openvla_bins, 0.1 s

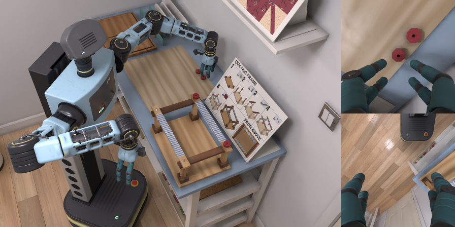R -140 187 1308, -2 64 76, 36 -71 61, 112, tips 19 -66 131, 19 66 131, -19 66 131, -19 -66 131. L 202 -228 1993, -2 65 76, 44 -68 59, 40, tips 18 28 131, 19 -28 131, -19 -28 131, -19 28 131. Base. Camera 2259, 1 -65 -76

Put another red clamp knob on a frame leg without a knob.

128 128 128 128 128 128 255 128 128 128 128 128 128 128 128 128 128 128 128 127 133 134 128 128 128 59 128 122 126 128 139 125 128 138 125 128 118 125 128 128 128
